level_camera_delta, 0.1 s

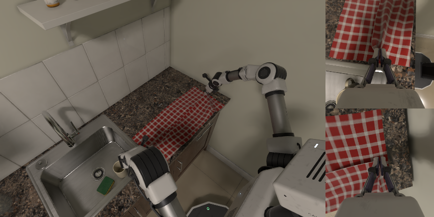R 298 875 882, -11 91 39, 81 -14 56, 3. L -93 876 439, 44 69 58, 80 0 -60, 3. Camera 1835, -3 76 64, 100 3 0

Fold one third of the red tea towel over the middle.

R503504495500500500503 L500500500500500500497
